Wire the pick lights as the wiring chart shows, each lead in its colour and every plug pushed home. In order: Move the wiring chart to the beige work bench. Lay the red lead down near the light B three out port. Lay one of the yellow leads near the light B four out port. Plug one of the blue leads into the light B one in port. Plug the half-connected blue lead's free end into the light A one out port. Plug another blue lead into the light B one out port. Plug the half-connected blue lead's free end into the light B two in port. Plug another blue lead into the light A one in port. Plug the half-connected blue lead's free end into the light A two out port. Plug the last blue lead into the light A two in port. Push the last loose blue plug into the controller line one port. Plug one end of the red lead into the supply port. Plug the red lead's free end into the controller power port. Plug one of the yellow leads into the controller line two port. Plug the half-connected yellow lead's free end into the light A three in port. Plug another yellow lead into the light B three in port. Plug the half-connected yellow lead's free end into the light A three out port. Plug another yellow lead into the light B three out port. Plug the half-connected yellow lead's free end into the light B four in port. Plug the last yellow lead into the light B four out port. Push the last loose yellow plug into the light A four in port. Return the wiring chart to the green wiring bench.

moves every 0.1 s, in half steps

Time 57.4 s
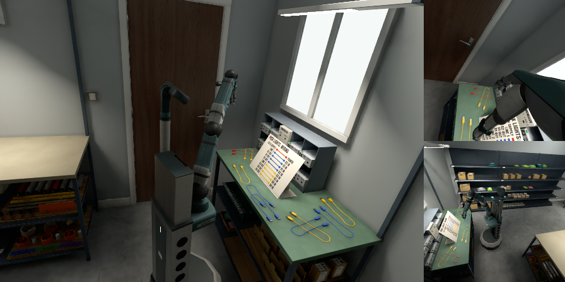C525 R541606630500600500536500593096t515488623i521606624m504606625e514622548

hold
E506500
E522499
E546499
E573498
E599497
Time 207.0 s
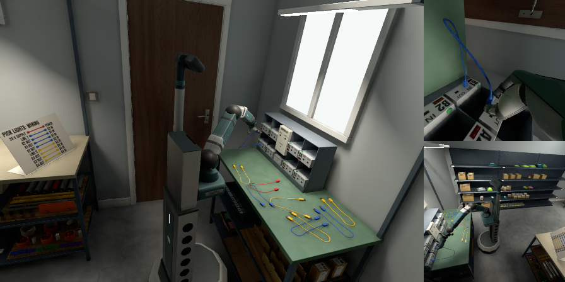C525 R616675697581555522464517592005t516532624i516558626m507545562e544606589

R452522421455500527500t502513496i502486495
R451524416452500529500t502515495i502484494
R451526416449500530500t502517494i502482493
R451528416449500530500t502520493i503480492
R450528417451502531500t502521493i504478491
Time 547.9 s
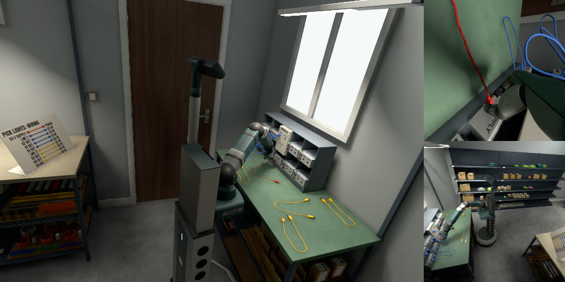C525 R645714650574567506468528591005t516532624i516558625m507545562e576621560

hold
R502498504
R500500506
R500504503t500510497
R503504500
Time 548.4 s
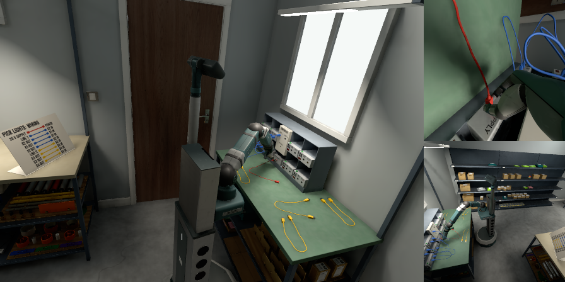C525 R645714651574567506468527591005t517532624i516558625m507545562e576622560

R504502498
R504500498t499511497
R504498498t499514496i502487496
R504498501t499516495i503485494
R506498502t500518494i503482493
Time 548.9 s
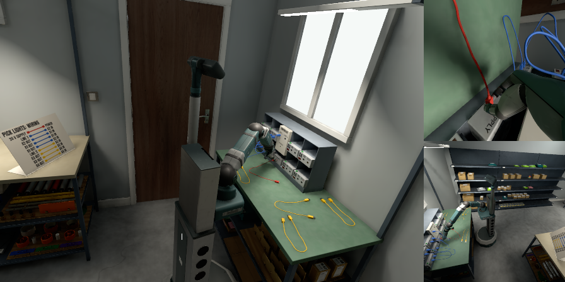C525 R646714650574567506468528591004t517533624i516558625m507545562e576622560

R506498502t500520493i504480491
R506500502t500522492i504478491
hold
hold
hold
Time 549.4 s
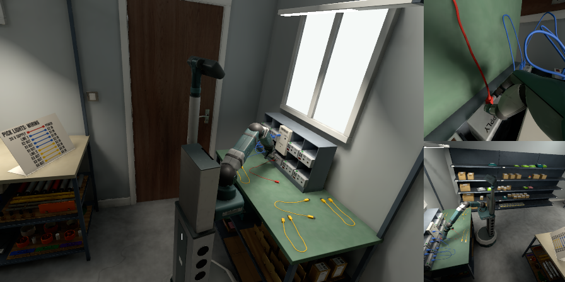C525 R646713651574567506468528591004t516533624i516558625m507545562e576623560

hold
R505500504t502526489i505475488m500500501
Rt503535483i507467481
R507498504t503536482i508465480
R509496502t503537482i508464479
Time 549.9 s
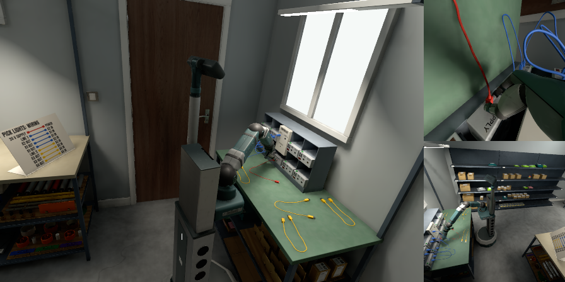C525 R646713651574567506468528591003t517534624i516558625m507545563e576623560

R510496501t502536482
R513500498501502498500
R513502498
R513506500
R513506503
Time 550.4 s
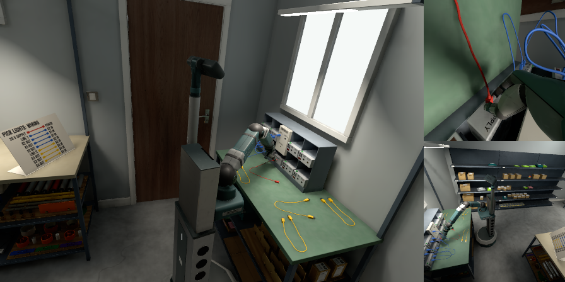C525 R647714651574567506469528591003t517534624i516558625m507545563e577623560

R513504506
R512500510500500500500
R512498510
R513498506
R516498506
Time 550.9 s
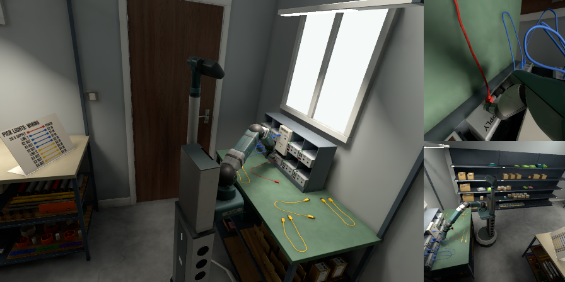C525 R648713651574567505469528591003t518533624i516557625m507545563e577624561

R518498507t502537481
R519500506
hold
hold
R507502504
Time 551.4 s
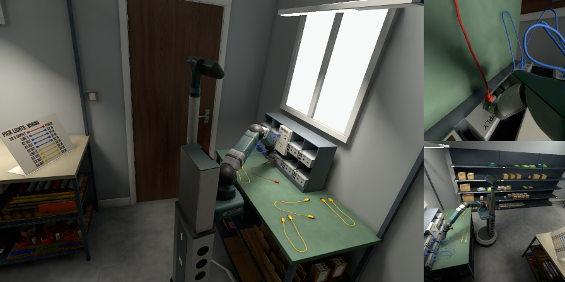C525 R648713651574567505469528591002t520534624i516557625m507545563e577625561

R500500500
R497500500
R496498499
hold
R497498497t501533484i507467481m500500499
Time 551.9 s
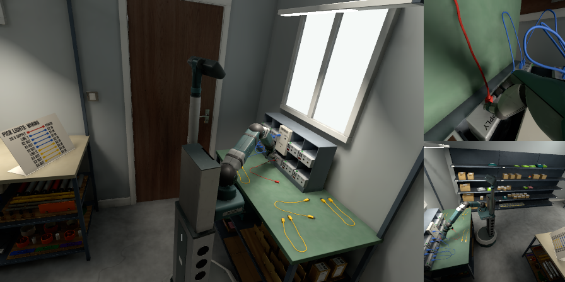C525 R648713651574567505469527591003t519534624i516558625m507545563e577623560

R496498499t502532485i507468482
Rt502533484i507467481
Rt503537481i508464478
hold
Ri508464479
R497498500
R498496499t502528488i506472486
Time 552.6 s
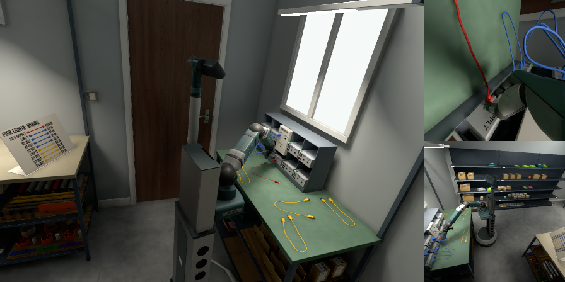C525 R648713651574567506469527591003t519534624i516558625m507545562e577623560

Rt501510497i502490497
R498498499t500499500i500501500
Rt500497500i500503500
R498498499t499496499i499504499
Rt498492500i499509500m500499505
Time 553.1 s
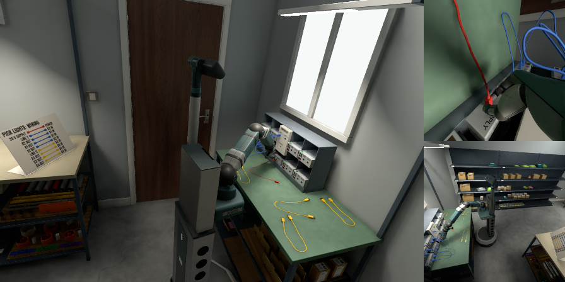C525 R647713651574567506469527591009t518530624i515562625m507545562e577623560

Rt497494500i499508500m500499504
Rt498497500i500504500m499499507
Rt498500500m499500503
R496494499m500498505
R490486499500498500500m500499504
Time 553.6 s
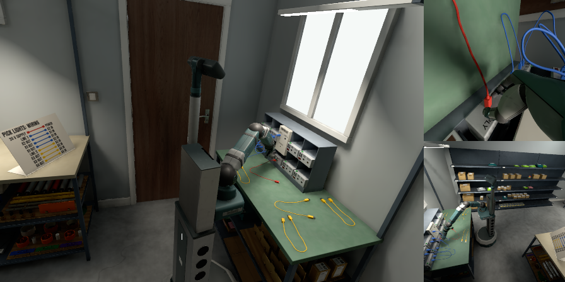C525 R647712651574567506468527591015t515525624i515568625m506543570e576622560

R479476500
R470466498500496500500m500500502
R464456499500496500500m500501502
R463454500500496500500
R472466499500496500500
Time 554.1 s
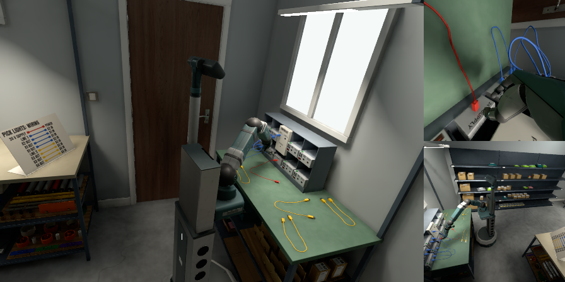C525 R638702651574566509465527590015t515525624i515568625m506543574e571614557

R484480500
R494490500
R497498500
hold
hold
hold
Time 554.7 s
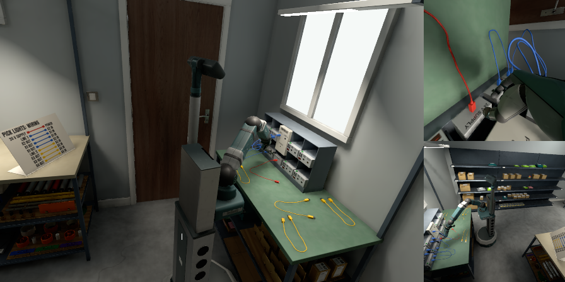C525 R637700651574567509464527589015t515525624i515568625m506543574e570611556

R490478481t500496500i500504500
R477456462
R468438451
R466436447
R466432442
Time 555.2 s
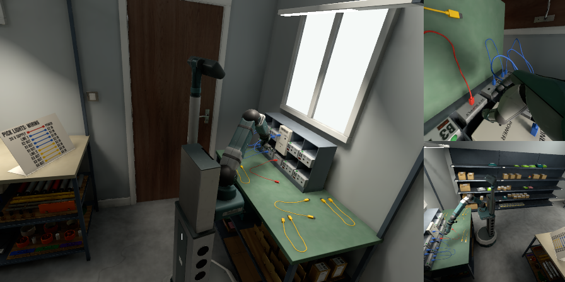C525 R629687640574566510464527589021t515522624i515572625m506543574e564599547

R465430436
R466432432
R472440431497504503500
R484458426498508506500
R499480418498512506500
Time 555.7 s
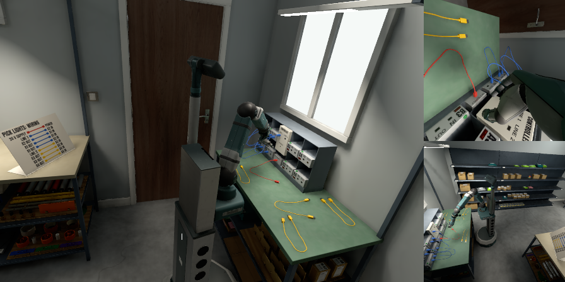C525 R622672621573568507467527591021t515522624i515572625m506543574e554585529

R518506408498520509500
R533526402498526512500
R542538402500530513500
R543542403500530513500
R538538412499526510500
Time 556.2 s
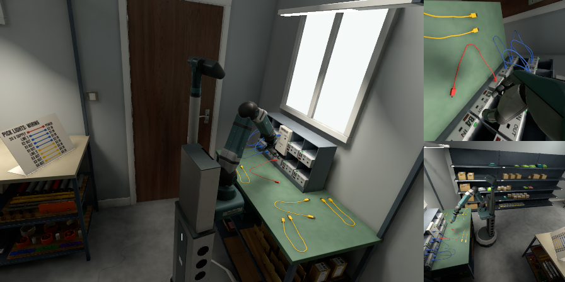C525 R629679597566575491485525596021t515522624i515572625m506543574e553582520

R531530429499522507500
R522520453500514506500
R514510475500508503500
R508504488
hold
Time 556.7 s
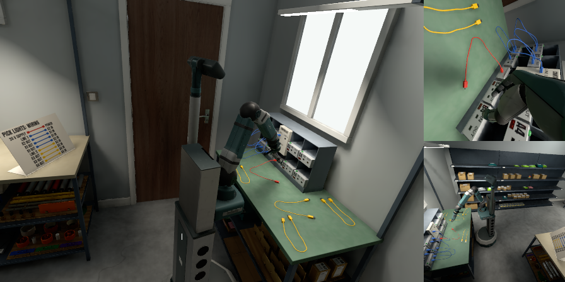C525 R634684586561577483496524597021t515522624i515572625m506543574e555582518

hold
hold
hold
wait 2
R500518513510512506500
R501538527521526513500
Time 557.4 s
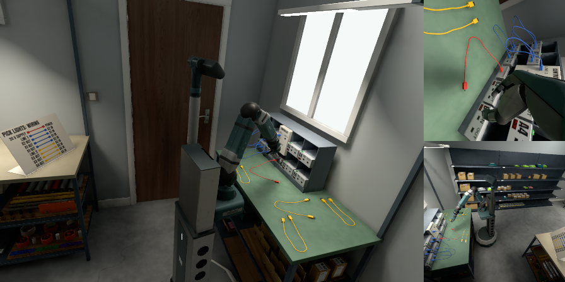C525 R633687588558580484502519598021t515522624i515572625m506543574e556582519

R504550535527532518500
R503556537527532518500
R504560532525528516500
R508562528521524513500
R509562521515516507500
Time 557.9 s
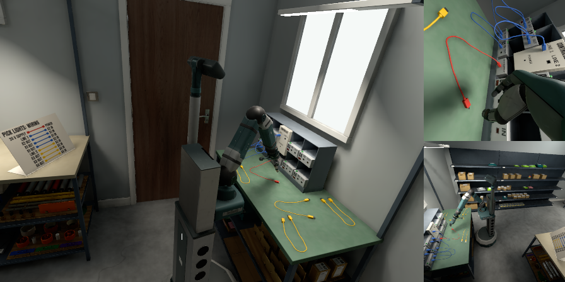C525 R635703596541590489526500596021t515522624i515572625m506543574e565589529

R510560513509510505500
R509552508
R507540504502502501500
R504526501
R503512500501500498500
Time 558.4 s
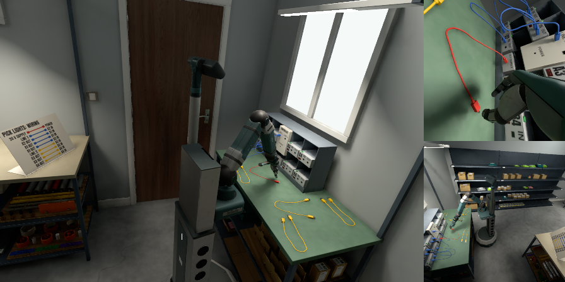C525 R637715598539591490530498595021t515522624i515572625m506543574e572596536

hold
R500502500
hold
hold
R504512498
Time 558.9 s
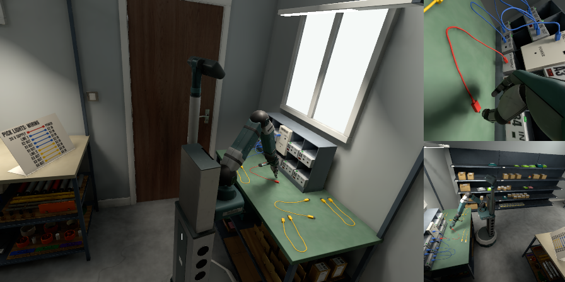C525 R637715598540591490530497595021t515522624i515572625m506543574e573597536

R507528498
R511538496497500500500
R511542496
R508538497
R507528498500502500500
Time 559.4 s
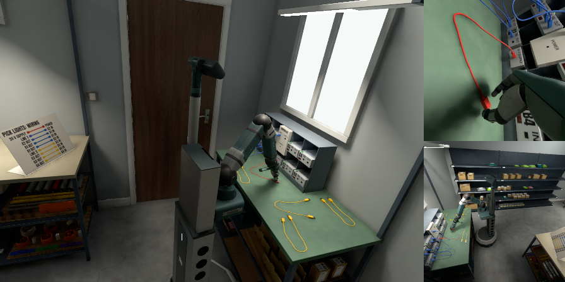C525 R639725597540591489530499595021t515522624i515572625m506543574e578602540

R504520498
R501516498
R501508498
hold
hold
Rt500504500i500496500
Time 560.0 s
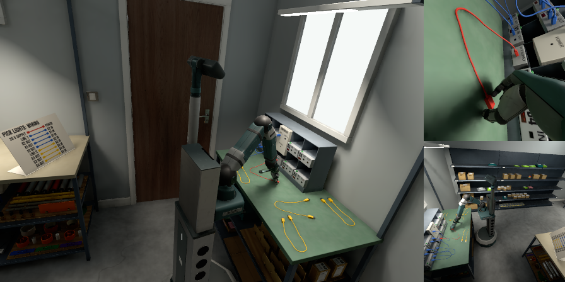C525 R640728597539591488531499595021t515522624i515572625m506543574e579605541

hold
Ri500496500
Rt501504500i500495500
hold
Rt501503500i500495500
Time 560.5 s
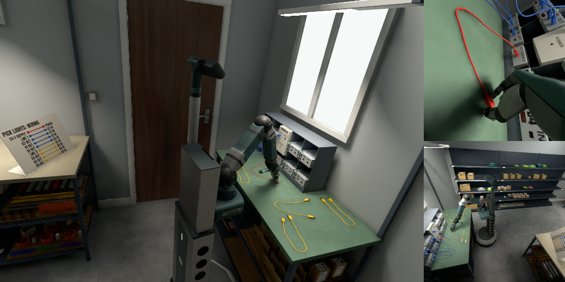C525 R640728597539591488531499595013t515526624i515565625m506543574e579604541

Rt500504500i500495500
Ri500495500
Rt500504500i500494500
Rt501504500i501494500
R500502500i501493499
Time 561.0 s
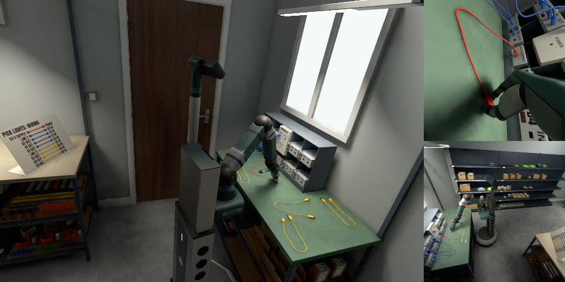C525 R640728597540591489531498595006t515531624i515560626m506543574e579604541

Rt501500500i501496499
Rt500504499i501493498m500500498
Rm500500497
Rt501506499i501493498m500500497
Rm500500497
hold
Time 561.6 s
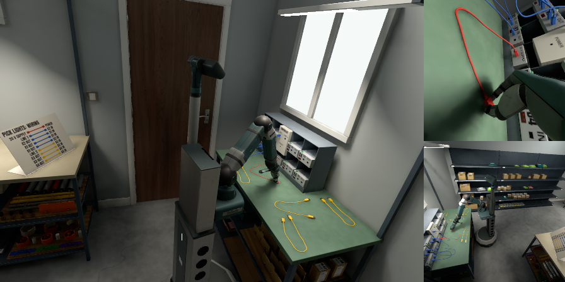C525 R640728597540591489531498595005t515531624i516558626m506544570e579605541

Rm500500497
R498502499497494495500
R497504500495484485500
R494504500492474475500m500500498
R492504501489468467500i501495499
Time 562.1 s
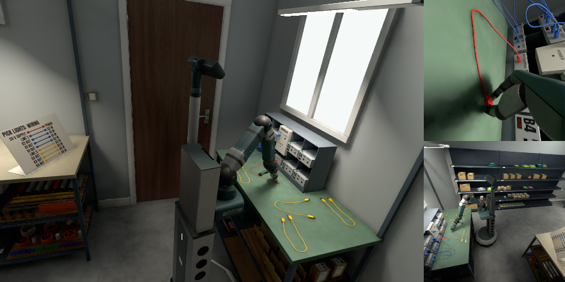C525 R640728597550586490520499598005t515530625i516558626m507544568e579605542

R492506501487466463500i501494498
R493506499484466460500
R494508498485468459500
R495510496488470456500
R495508496488474458500
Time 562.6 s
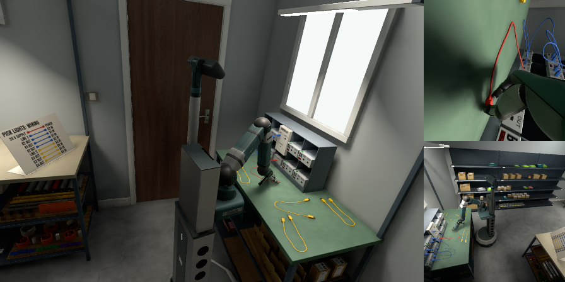C525 R639728597582557503489511599005t516530625i516557626m507544567e580609545

R495508496490478465500
R495506496492486475500
hold
R500502500500498497500
hold
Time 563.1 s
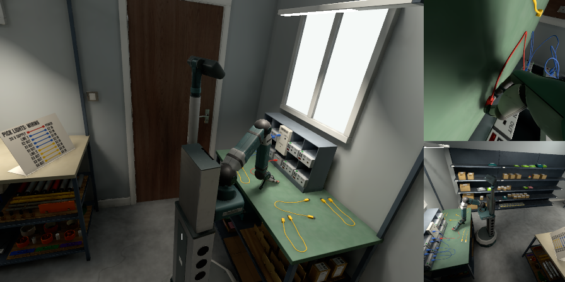C525 R639729597589544508483518597005t516530625i516557626m507544567e581612548

Rt500506499i501496499
Rt500512496i501491497
Rt501519494i503484494
Rt502522492i504480492m500501498
hold
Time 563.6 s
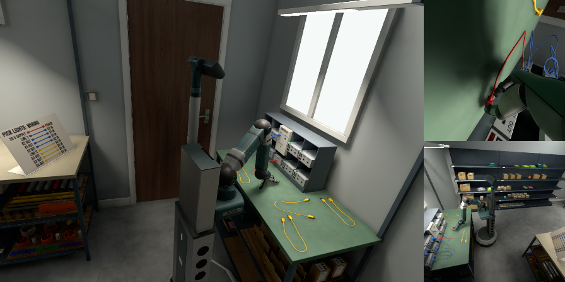C525 R639728597590543508483517597004t514532624i518557626m507544566e581612548

Ri501479491m500501497
R495514493
hold
hold
Rt504510497i497488495
Rt501500500i501500500
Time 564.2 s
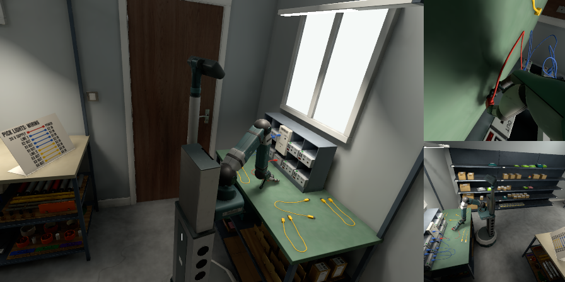C525 R639727598590543508483517597002t509533623i522554625m507545563e581612548

Rt500498500i501502500
Rt501497500i502504500
Rt503491500i502514500m500499503
Rt505487500i499520500m500499507
Rt505490501i497523501m500498507
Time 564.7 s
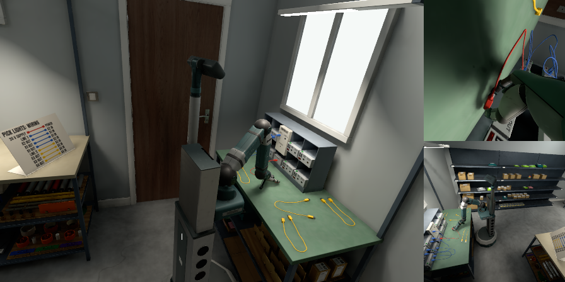C525 R639728597590543508483517597013t511523624i521559623m507544566e581612548

Rt503497501i493523502m500500506
Rt502502500i494521501m500500504
Rt501503500i493516500m500500503
Ri495509500
Ri497504500m500500501
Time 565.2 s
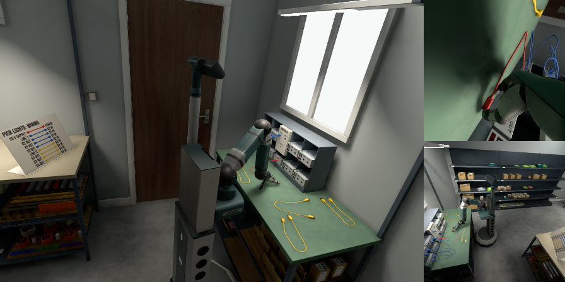C525 R639728597590544508483517597026t515521624i513581624m507543573e581612548

R497498500i497500501
R492490501i498498501
R484478500500498500500i499494501
R477468499500496500500i501491500
R473464501500496500500i502492500
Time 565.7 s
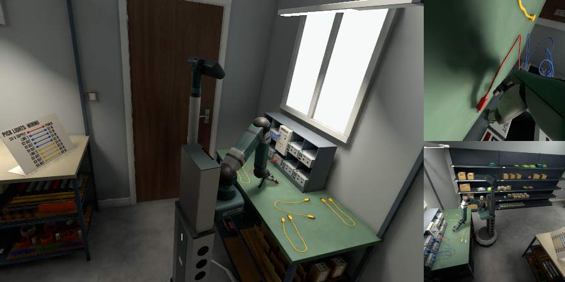C525 R635724597589544509481517597024t515521624i513578626m507543574e578608546

R473464501500496500500
R476468500500496500500i501497500
R480474499
R486484498500498500500
R494492500
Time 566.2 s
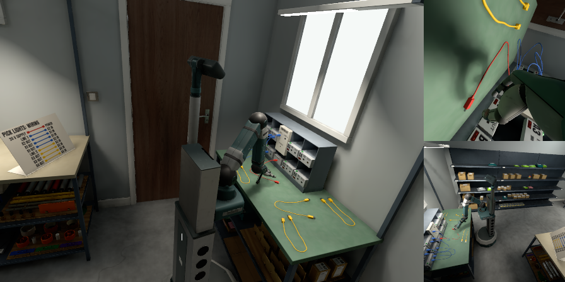C525 R629716597589544512478517596022t515521624i515572626m507543574e573601543

hold
hold
hold
R500474500
R502448501500502503500
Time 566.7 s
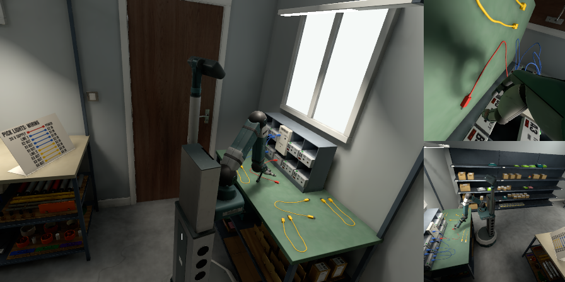C525 R629712597589544512478517596022t515521624i515572626m507543574e571599542

R502440501502504510500
R504444501504510517500
R512456502508518531500
R514468502512528544500
R517480501516538553500
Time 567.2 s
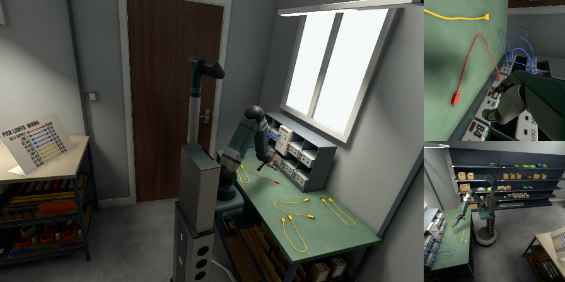C525 R631701597575567502492506600022t515521624i515572626m507543574e564589531

R517490501516544555500
R519500503514542551500
R519510503511538543500
R519528503508530531500
R519544503506520518500
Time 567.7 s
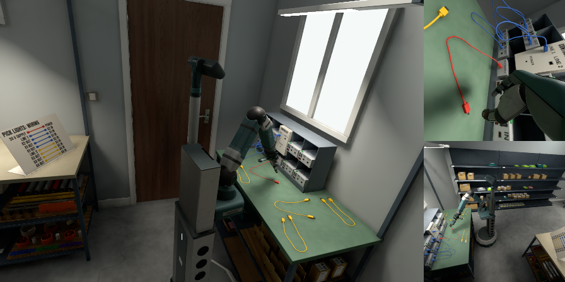C525 R634706597542590490526498596022t515521624i515572626m507543574e567591531

R516552503501510508500
R513548503
R509532502
R504516501501500498500
hold
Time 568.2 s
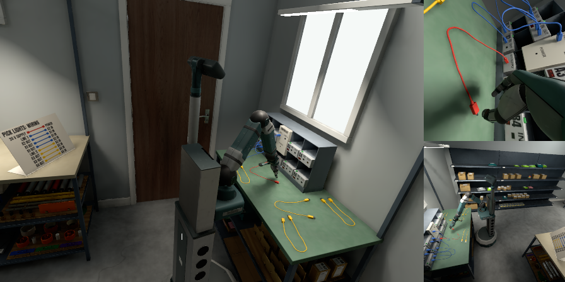C525 R637715598539591489529499596022t515521624i515572626m507543574e573596536

R500502500
hold
hold
R504512495502504504500
R506528492502510507500
R511538491502514510500
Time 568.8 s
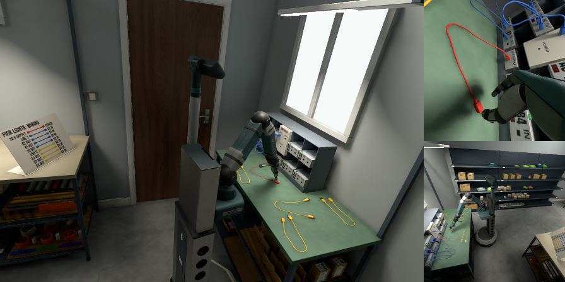C525 R638718597537592489532499595022t515521624i515572626m507543574e574598537

R512542492504514511500
R510536495503510505500
R507528495503506503500
R504522495
R502516494
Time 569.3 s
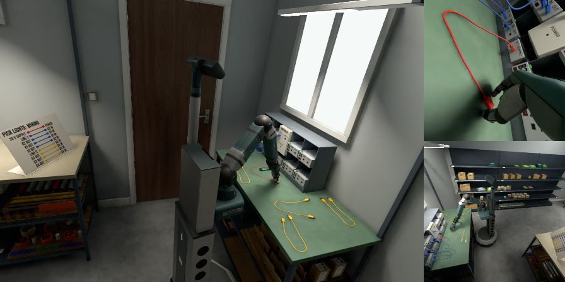C525 R640728596531594488540499592022t515521624i515572626m507543574e579604540

hold
hold
Rt500504500i500493499
hold
R502502501500500500500i500494500
Rt500504500i500496500
